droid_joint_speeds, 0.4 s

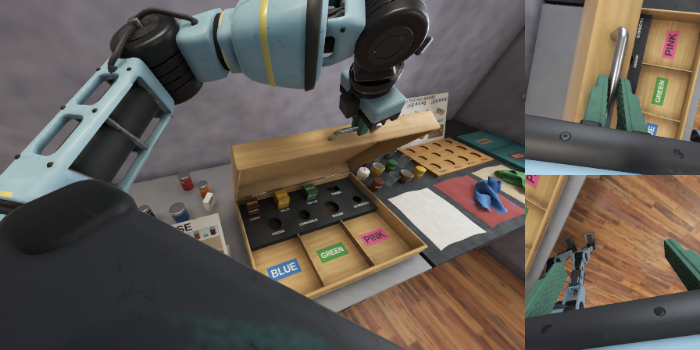R joints -14 127 26 94 124 -87 19, 409 -434 1237, 0 0 -100, 0 -100 0, 110. L joints 121 16 -89 92 84 -82 28, 507 -4 1258, 52 -12 -84, -68 -66 -32, 12. Torso joints 516. Base. Head 26 43. Camera 87 36 1446, 66 32 -68, 43 -90 0

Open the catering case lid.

[-0.01, 0.00, 0.00, 0.00, 0.00, 0.00, 0.00, 0.00, -0.01, 0.03, 0.00, -0.02, -0.01, 0.01, -0.05, 1.00, 0.001, 0.000, 0.000, 0.000, 0.00, 0.00]
